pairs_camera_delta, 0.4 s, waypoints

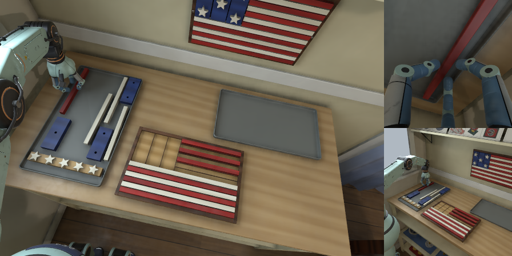R -489 -174 903, -10 47 88, -97 -23 1, 32, tips 0 -24 146, 21 12 146, -20 12 146. Base. Camera 1647, 10 -46 -88

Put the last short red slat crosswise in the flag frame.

position x=-3 y=-1 z=+4 rotation rx=+0.3 ry=-0.1 rz=+0.3 grip=-1 thumb thumb_x=+0 thumb_y=+0 thumb_z=+0 index index_x=+0 index_y=+0 index_z=+0 middle middle_x=+0 middle_y=+0 middle_z=+0 | base forward=+0 left=+0 turn_left=+0.0
